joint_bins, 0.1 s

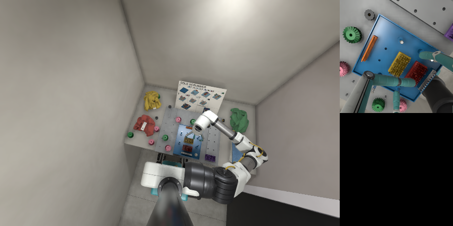R joints 36 48 -57 121 -125 97 64, 343 -144 939, 0 0 -100, -100 6 0, 92, tips 0 35 175, 53 30 199, -53 31 200. Torso joints 532. Base. Camera 34 3 2033, 40 7 -92, 16 -99 0

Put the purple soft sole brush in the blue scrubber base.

124 140 130 131 132 121 123 133 128 128 128 128 128 128 128 128 128 128 128 128 128
